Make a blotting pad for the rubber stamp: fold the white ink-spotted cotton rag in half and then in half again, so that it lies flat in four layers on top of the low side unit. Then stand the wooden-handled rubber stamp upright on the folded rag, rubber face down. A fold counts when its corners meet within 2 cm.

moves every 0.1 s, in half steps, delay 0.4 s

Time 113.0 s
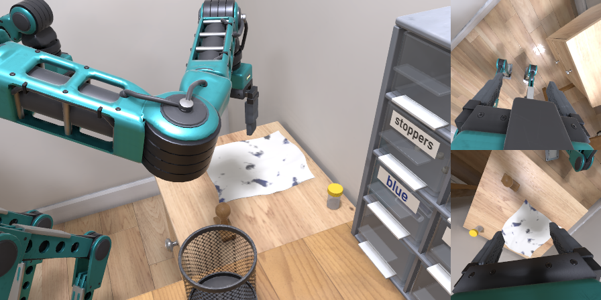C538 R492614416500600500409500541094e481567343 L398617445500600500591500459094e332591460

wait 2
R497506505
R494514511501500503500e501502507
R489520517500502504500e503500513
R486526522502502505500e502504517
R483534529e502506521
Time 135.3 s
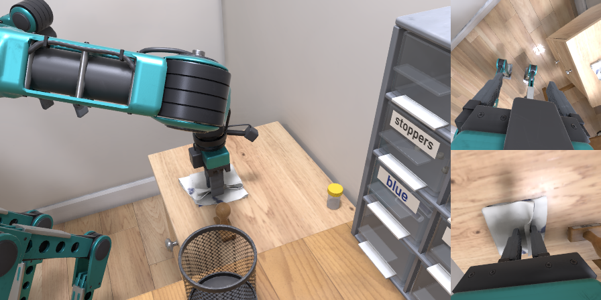C538 R483657415500600500535500406022e484560355 L398617445500600500591500459094e332591460

R507496479500500500495
R502478488
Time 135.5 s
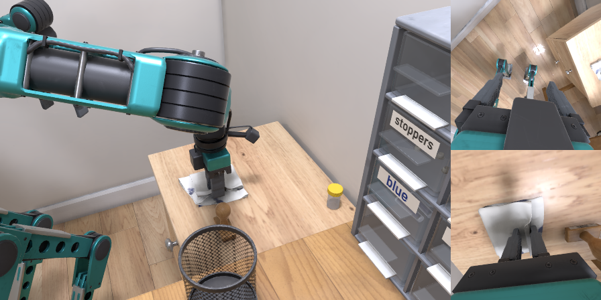C538 R484657414500600500535500406022e484559353 L398617445500600500591500459094e332591460

R495460497500500500494
R480458517500500500494
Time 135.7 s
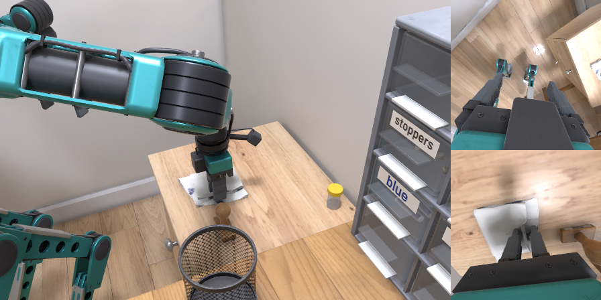C538 R485657411500600500535500406022e484558351 L398617445500600500591500459094e332591460

R464470535
R452490541500500500496
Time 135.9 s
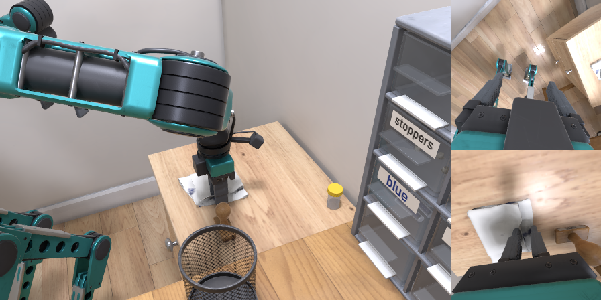C538 R486657409500600500535500406022e484558349 L398617445500600500591500459094e332591460

R448502536
R465504520500500500497
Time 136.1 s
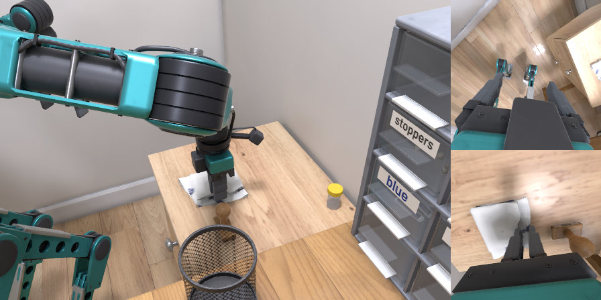C538 R485652408500600500535500406016e484556347 L398617445500600500591500459094e332591460

R489502508
hold
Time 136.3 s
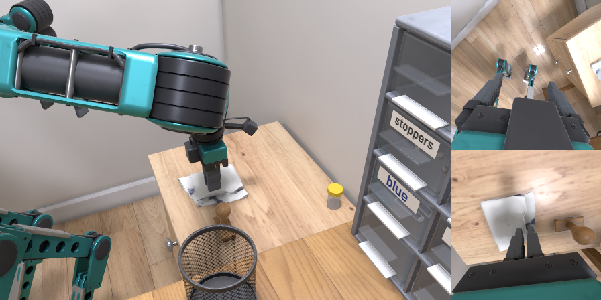C538 R481649412500600500535500406011e485556349 L398617445500600500591500459094e332591460

hold
R519514503
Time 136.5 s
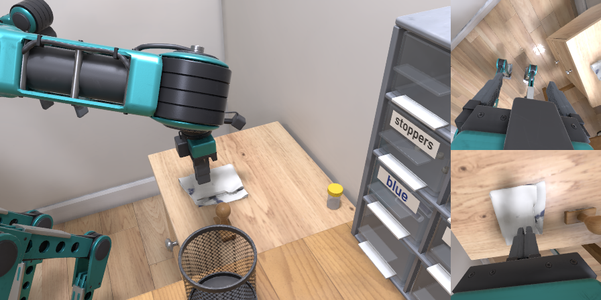C538 R477649415500600501535501406005e485557352 L398617445500600500591500459094e332591460

R537526508
R540530505
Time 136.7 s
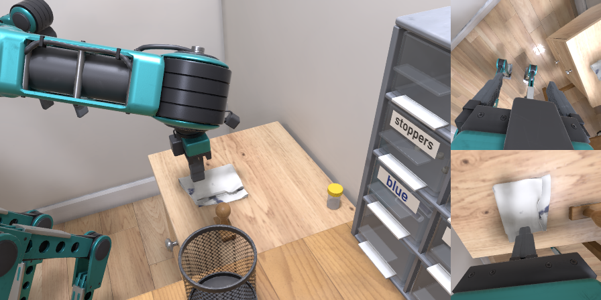C538 R474649417500600501535500406000e485558353 L398617445500600500591500459094e332591460

R537528499
R527518487
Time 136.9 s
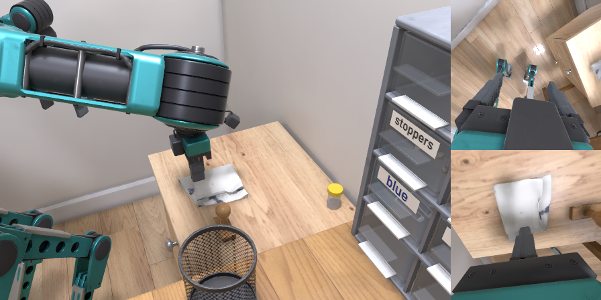C538 R474649417500600501535501406000e485558353 L398617445500600500591500459094e332591460

R515508479
R512508477
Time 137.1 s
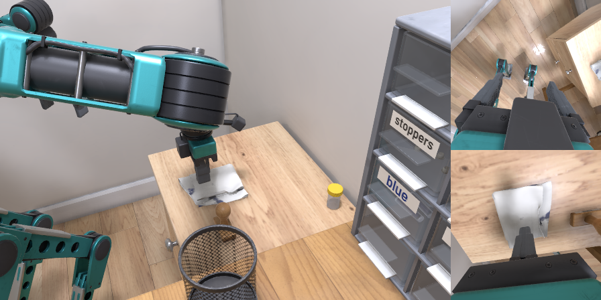C538 R478652418500600501535500406000e485559355 L398617445500600500591500459094e332591460

R507508481
R503492490
